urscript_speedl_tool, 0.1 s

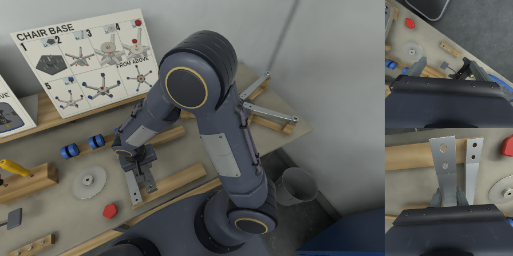R -183 634 259, -4 100 7, -90 0 -43, 33. L -492 424 -21, 0 100 0, -58 0 -81, 110. Base. Camera 1508, 0 82 57, 100 0 0

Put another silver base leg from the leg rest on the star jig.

speedl(in_tool([-0.006, 0.002, -0.026, 0.00, 0.00, 0.00]), a=5) # right
rq_move(255) # right
speedl(in_tool([0.000, 0.000, 0.000, 0.00, 0.00, 0.00]), a=5) # left
rq_move(0) # left
set_base([0.000, 0.000, 0.00])
